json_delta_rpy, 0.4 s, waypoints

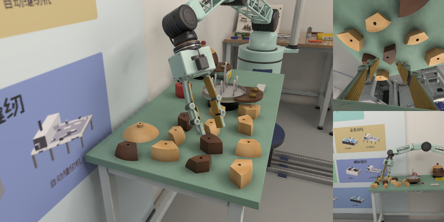R 1134 -364 93, 36 31 -88, -64 76 0, 71. Base. Camera 1923 -397 512, -90 -12 -43, -12 99 -2

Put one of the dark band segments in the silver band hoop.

{"arm": {"position": {"x": -0.4, "y": 0.2, "z": -47.7}, "rotation": {"roll": -0.2, "pitch": -0.4, "yaw": -0.5}}}
